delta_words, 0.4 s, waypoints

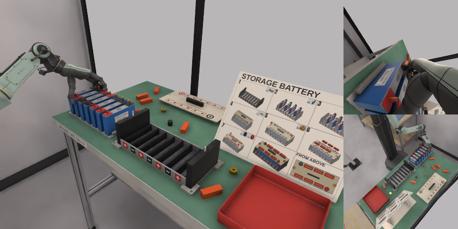R -379 468 984, 40 87 -30, 63 -2 78, 115, tips 21 -23 141, 27 139 140, 4 139 142, -16 132 142. Base. Camera 1414, 1 49 87, 100 -2 0

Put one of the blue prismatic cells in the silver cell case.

R left 1 up 27 near 1 tipaway 0t497528507i500478507m501486503r500498501
